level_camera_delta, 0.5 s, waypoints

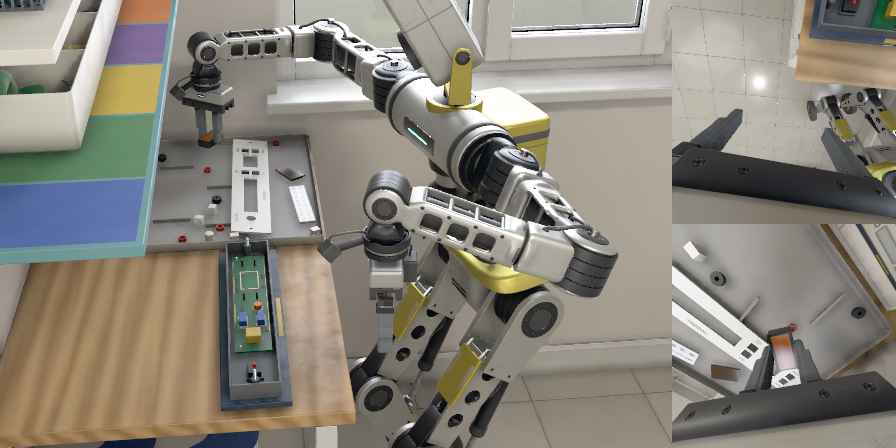R -292 971 2062, 0 100 1, -88 -1 47, 29. L 68 876 1212, 0 100 0, 4 0 100, 110. Base. Camera 1075, 0 51 86, 100 1 0

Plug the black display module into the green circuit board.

R549497302499471500471 L500500500 B500500500
